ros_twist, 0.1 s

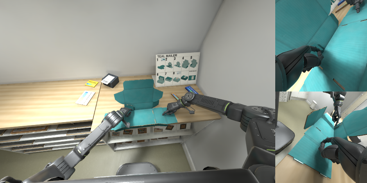R 466 -269 867, 0 3 -100, 3 100 3, 0, tips 28 65 79, 24 93 101, 4 33 54, -9 32 49, -18 31 46. L 455 54 881, 10 -4 -99, -91 40 -10, 0, tips 27 -66 80, 24 -93 102, 5 -34 54, -8 -31 49, -18 -32 45. Base. Head -3 48. Camera 129 -4 1511, 67 -3 -74, -5 -100 0

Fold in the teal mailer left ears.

right_twist: {linear: {x: 0.000, y: 0.000, z: 0.000}, angular: {x: 0.00, y: 0.00, z: 0.00}}
right_gripper: {position: 0.000}
right_thumb: {thumb_x: 0.000, thumb_y: 0.000, thumb_z: 0.000}
right_index: {index_x: 0.006, index_y: -0.010, index_z: 0.007}
right_middle: {middle_x: 0.000, middle_y: 0.000, middle_z: 0.000}
right_ring: {ring_x: 0.000, ring_y: 0.000, ring_z: 0.000}
right_little: {little_x: 0.000, little_y: 0.000, little_z: 0.000}
left_twist: {linear: {x: 0.000, y: 0.000, z: 0.000}, angular: {x: 0.00, y: 0.00, z: 0.00}}
left_gripper: {position: 0.000}
left_thumb: {thumb_x: 0.000, thumb_y: 0.000, thumb_z: 0.000}
left_index: {index_x: 0.000, index_y: 0.000, index_z: 0.000}
left_middle: {middle_x: 0.000, middle_y: 0.000, middle_z: 0.000}
left_ring: {ring_x: 0.000, ring_y: 0.000, ring_z: 0.000}
left_little: {little_x: 0.000, little_y: 0.000, little_z: 0.000}
cmd_vel: {linear: {x: 0.000, y: 0.000}, angular: {z: 0.00}}
head: {pan: 0.00, tilt: 0.00}
